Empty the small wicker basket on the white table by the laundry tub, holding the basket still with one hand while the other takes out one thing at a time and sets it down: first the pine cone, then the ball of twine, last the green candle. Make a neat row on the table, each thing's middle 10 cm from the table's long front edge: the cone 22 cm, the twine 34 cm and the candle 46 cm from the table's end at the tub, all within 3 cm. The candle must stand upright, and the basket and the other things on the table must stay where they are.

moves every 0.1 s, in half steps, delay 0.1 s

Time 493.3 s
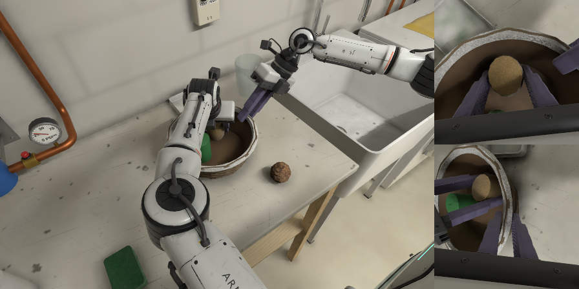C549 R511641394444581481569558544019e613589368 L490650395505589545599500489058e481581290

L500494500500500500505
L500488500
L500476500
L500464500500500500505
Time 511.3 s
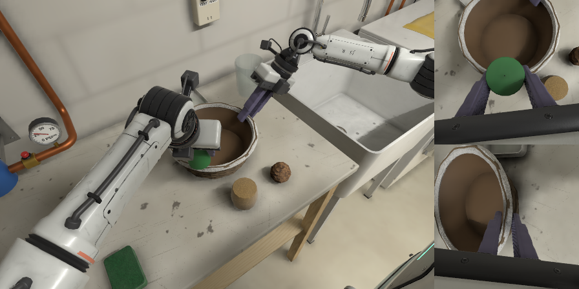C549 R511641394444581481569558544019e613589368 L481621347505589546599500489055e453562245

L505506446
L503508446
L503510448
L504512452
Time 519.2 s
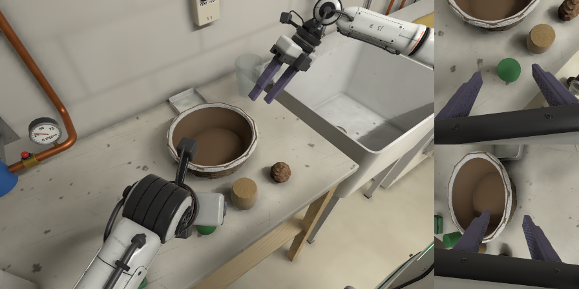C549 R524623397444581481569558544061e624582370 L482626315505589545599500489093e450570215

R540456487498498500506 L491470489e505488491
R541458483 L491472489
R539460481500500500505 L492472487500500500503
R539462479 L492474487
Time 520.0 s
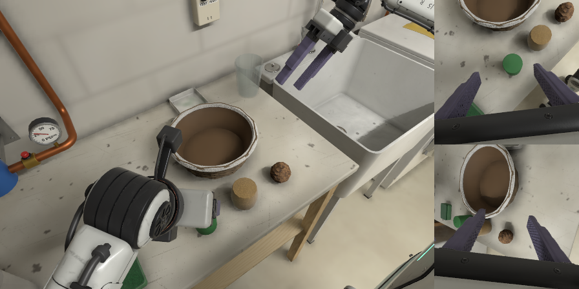C549 R540606389444581481568558544078e641576369 L478614310505589546599500489099e452568209

L500500500
R500500500
hold
hold
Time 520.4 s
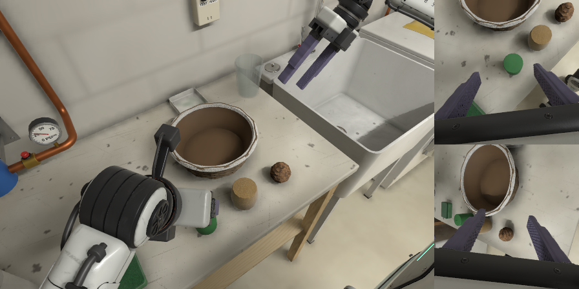C549 R541606389444581481568558544078e641576369 L478614310505589546599500489099e452568209

hold
hold
hold
hold
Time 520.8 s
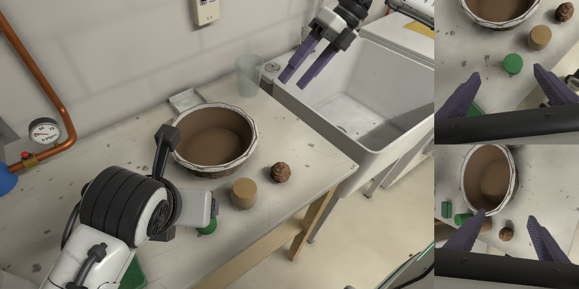C549 R541606389444581481568558544078e641576369 L478614310505589545599500489099e452568209

hold
hold
hold
hold
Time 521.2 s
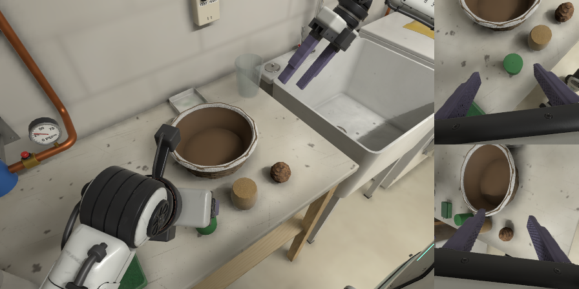C549 R541606389444581481568558544078e641576369 L478614310505589545599500489099e452568209

done
